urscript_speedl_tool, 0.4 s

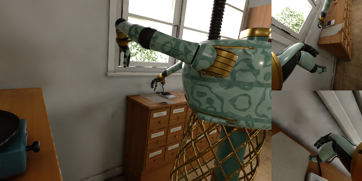R 175 269 1316, -9 97 24, -37 -25 90, 34, tips 13 16 104, 18 62 105, 4 63 105. L -47 53 814, 0 100 -1, -12 -1 -99, 46, tips 13 -9 105, 17 -69 105, 3 -69 105. Camera 1088, 2 22 97, 100 -7 0

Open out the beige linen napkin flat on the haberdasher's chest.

speedl(in_tool([-0.010, -0.147, -0.107, -0.19, 0.13, -0.39]), a=5) # right
rq_move(146) # right
set_thumb([0.000, 0.000, 0.000]) # right
set_index([0.000, 0.000, 0.000]) # right
set_middle([0.000, 0.000, 0.000]) # right
speedl(in_tool([0.002, 0.001, -0.001, 0.00, 0.00, 0.00]), a=5) # left
rq_move(108) # left
set_thumb([0.000, 0.000, 0.000]) # left
set_index([0.000, 0.000, 0.000]) # left
set_middle([0.000, 0.000, 0.000]) # left
